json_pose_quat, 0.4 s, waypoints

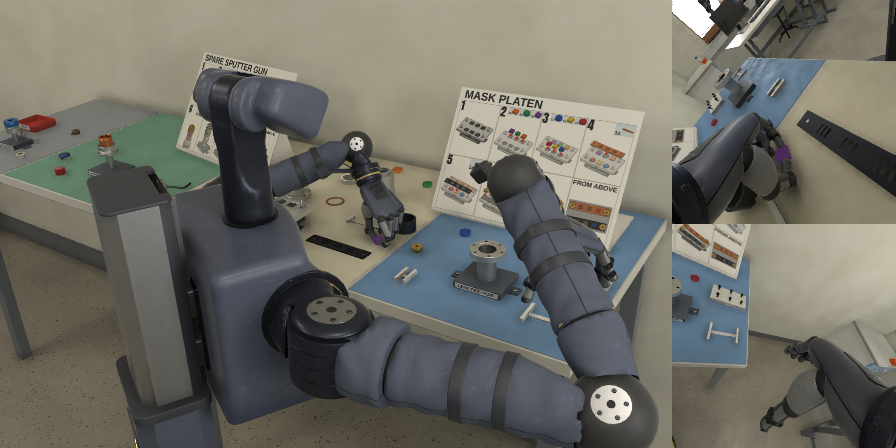R 449 -204 196, 0 0 -100, 100 0 0, 96, tips 15 -12 123, 21 106 124, 4 106 125, -13 107 122, -28 104 102. L 441 366 -3, 0 0 -100, -9 100 0, 8, tips 18 -30 106, 18 -63 108, 6 -44 70, -10 -40 62, -21 -40 56. Base. Camera -210 -916 785, 35 82 -45, 91 -42 -5
{"right": {"position": [0.449, -0.204, 0.196], "rotation": [0.000, -0.707, -0.707, 0.000], "gripper": 0.096, "thumb": [0.015, -0.012, 0.123], "index": [0.021, 0.106, 0.124], "middle": [0.004, 0.106, 0.125], "ring": [-0.013, 0.107, 0.122], "little": [-0.028, 0.104, 0.102]}, "left": {"position": [0.441, 0.366, -0.003], "rotation": [0.000, -0.047, 0.999, -0.001], "gripper": 0.008, "thumb": [0.018, -0.030, 0.106], "index": [0.018, -0.063, 0.108], "middle": [0.006, -0.044, 0.070], "ring": [-0.010, -0.040, 0.062], "little": [-0.021, -0.040, 0.056]}, "base": [0.000, 0.000, 0.000]}

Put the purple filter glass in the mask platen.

{"left": {"position": [0.441, 0.367, 0.005], "rotation": [0.000, -0.048, 0.999, -0.001], "gripper": 0.000, "thumb": [0.018, -0.034, 0.104], "index": [0.019, -0.054, 0.105], "middle": [0.006, -0.044, 0.065], "ring": [-0.010, -0.040, 0.058], "little": [-0.021, -0.040, 0.053]}}
